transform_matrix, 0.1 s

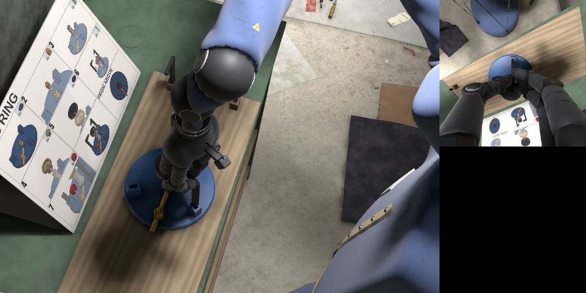R 477 145 177, -1 1 -100, 15 99 1, 2, tips 0 -12 176, 15 12 178, -15 12 178. Camera 103 640 1428, 26 -40 -88, -78 -62 6
matrix: -0.989 0.145 -0.007 0.477 0.145 0.989 0.011 0.145 0.009 0.010 -1.000 0.177; gripper: 0.002; thumb: 0.000 -0.012 0.176; index: 0.015 0.012 0.178; middle: -0.015 0.012 0.178

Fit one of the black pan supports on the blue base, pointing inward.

matrix: -0.988 0.152 -0.004 0.476 0.152 0.988 0.026 0.145 0.008 0.025 -1.000 0.174; gripper: 0.000; thumb: 0.000 0.003 0.170; index: 0.015 0.000 0.173; middle: -0.015 0.001 0.173
